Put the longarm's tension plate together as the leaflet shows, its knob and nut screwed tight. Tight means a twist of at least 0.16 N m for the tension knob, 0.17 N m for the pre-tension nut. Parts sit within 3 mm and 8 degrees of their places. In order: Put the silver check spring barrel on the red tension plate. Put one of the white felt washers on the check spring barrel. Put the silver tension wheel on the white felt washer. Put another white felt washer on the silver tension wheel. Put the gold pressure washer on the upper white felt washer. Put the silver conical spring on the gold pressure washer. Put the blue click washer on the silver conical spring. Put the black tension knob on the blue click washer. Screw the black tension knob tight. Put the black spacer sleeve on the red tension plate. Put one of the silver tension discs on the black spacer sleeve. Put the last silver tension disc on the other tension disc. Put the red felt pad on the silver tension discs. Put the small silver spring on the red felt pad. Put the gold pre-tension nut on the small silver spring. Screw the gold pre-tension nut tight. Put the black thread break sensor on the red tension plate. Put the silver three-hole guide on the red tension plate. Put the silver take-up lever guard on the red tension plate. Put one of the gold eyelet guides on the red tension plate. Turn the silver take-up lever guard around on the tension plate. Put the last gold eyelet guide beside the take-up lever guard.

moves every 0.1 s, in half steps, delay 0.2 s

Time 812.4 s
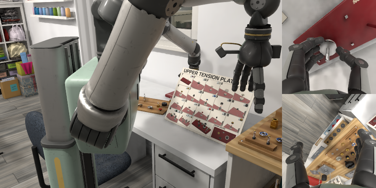C522 R570565408500600500512500599126t500425645i523574647m500574647r477574647e506499368 L577645624500600500497500600038t500526644i523480645m500470647r477480645e522535578

L498498500
hold
Lt500494499i500502500m500511498
Lt500498500i500501500m500504499
Lt500501500i500499500m500499500
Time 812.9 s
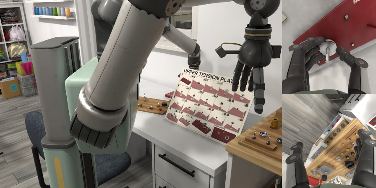C522 R570565408500600500512500599126t500425645i523574647m500574647r477574647e506499368 L576646624500600500497500600038t500526644i523480645m500470647r477480645e522535578

Lr500499500
Lt500501500i500499500r500498500
Lt500501500i500499500m500499500r500498500
Lt500503500i500497500m500497500r500496500
Lt500507500i500490501m500494500r500491501
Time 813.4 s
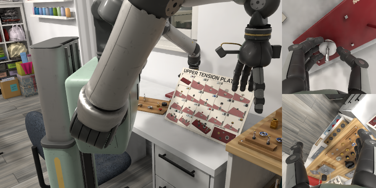C522 R570565408500600500512500599126t500425645i523574647m500574647r477574647e506499368 L576646624500600500497500600042t500527645i523479645m500468647r477479645e522535578

Lt500510500i500487501m500492500r500487501
Li500489501m500494500r500488501
Li500493500m500498499
Lt500503500m500501499
Li500498500m500502500
